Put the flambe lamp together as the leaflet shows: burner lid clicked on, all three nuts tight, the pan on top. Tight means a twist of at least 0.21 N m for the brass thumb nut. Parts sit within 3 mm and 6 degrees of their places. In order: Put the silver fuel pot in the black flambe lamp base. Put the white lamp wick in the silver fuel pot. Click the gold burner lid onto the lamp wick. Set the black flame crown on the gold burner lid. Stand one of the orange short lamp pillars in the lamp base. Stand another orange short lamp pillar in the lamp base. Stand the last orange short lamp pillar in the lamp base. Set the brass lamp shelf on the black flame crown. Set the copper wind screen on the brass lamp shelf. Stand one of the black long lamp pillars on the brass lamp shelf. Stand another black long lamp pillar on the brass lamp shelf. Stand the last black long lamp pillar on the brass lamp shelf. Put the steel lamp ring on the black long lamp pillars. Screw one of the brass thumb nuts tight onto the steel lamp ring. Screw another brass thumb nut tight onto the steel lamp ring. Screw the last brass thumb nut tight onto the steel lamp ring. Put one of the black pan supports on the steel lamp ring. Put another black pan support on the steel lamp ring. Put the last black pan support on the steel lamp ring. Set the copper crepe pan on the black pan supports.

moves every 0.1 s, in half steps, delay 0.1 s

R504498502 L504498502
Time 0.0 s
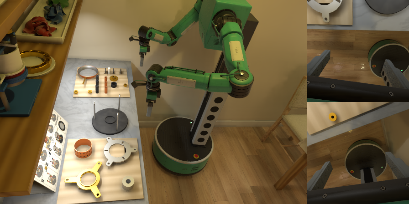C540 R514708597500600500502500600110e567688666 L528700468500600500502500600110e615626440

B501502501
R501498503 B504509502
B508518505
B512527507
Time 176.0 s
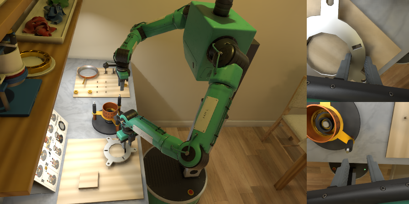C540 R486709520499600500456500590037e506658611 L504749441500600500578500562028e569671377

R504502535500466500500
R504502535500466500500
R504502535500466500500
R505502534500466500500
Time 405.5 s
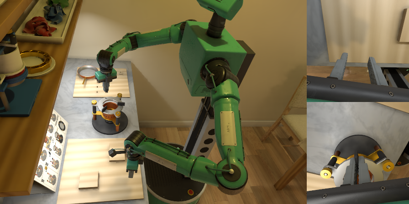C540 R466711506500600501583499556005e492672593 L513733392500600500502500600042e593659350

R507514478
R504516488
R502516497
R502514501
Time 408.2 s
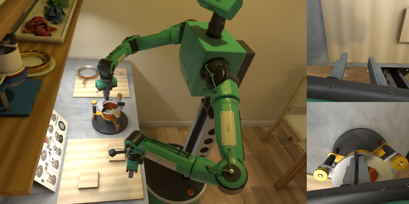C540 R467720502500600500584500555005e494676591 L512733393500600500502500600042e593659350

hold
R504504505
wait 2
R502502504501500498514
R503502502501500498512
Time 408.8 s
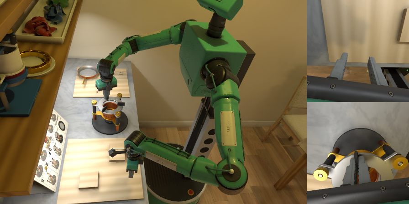C540 R467720502500600500584499555019e494676591 L513734392500600500502500600042e593659350

R503500502
hold
hold
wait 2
R502494504e494492501
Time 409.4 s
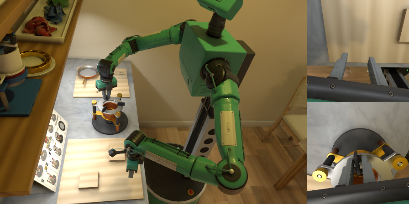C540 R467720502501600501584499555017e494676591 L512733392500600500502500600042e593659350

R502486504
R502472504
R501462508
R499458519499498502500
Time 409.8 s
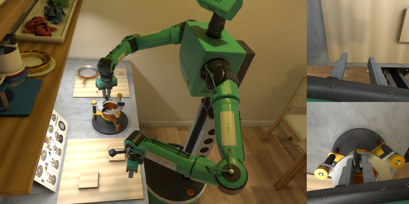C540 R467716503501600501584499555017e493673591 L512733392500600500502500600042e593659350

R493460532500494500500
R491472546500482500500
R488488553500470500500
R487498555500464500500
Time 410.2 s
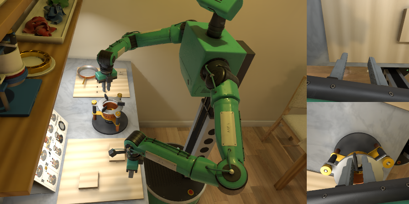C540 R465710510500600500578500563017e493670599 L512733392500600500502500600042e593659350

R488502550500464500500
R488504550500464500500
R486504549500462500500e510482540
R487504548500462500500
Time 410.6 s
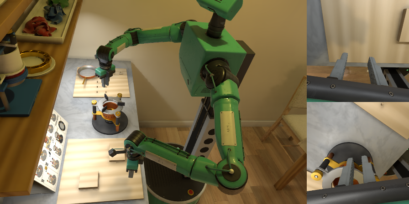C540 R462710521500600500557500582017e496667608 L512733392500600500502500600042e593659350

R490504547500464500500
R491504546500464500500
R490502547500464500500
R490504547500464500500
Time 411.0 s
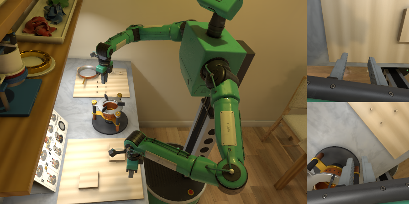C540 R459712532500600500529500596017e499664616 L512733393500600500502500600042e593659350

R491506546500464500500
R489506544500464500500
R489506544500464500500
R491506543502462501500
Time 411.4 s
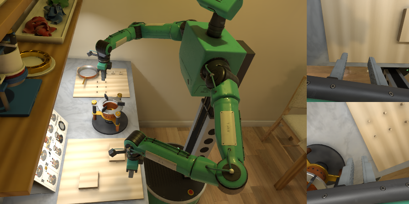C540 R457713540500600500505500600017e502662623 L512733393500600500502500600042e593659350

R491506543502462501500
R491504543503464500500e509484522
R491504543504464501500
R491504543503464502500
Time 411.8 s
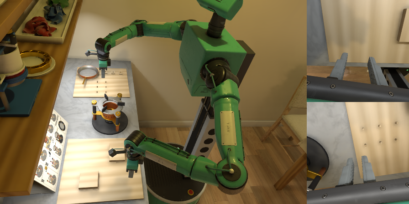C540 R454714550499600502476498597017e505659628 L512733393500600500502500600042e593659350

R493506542503464502500
R492506544506464502500
R492506541506464502500
R492506541505464504500
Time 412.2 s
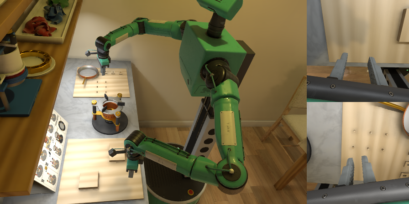C540 R452716559497600505451494587017e508657633 L512733393500600500502500600042e593659350

R493506542505464504500
R495506541505464504500
R491506538504464505500
R490508540504464505500
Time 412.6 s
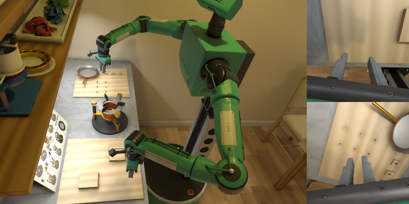C540 R450718567493600507429490570017e512655638 L512733393500600500502500600042e593659350

R489508539504464505500e516486519
R491506538504464505500
R491506538504464508500
R491508538504464508500
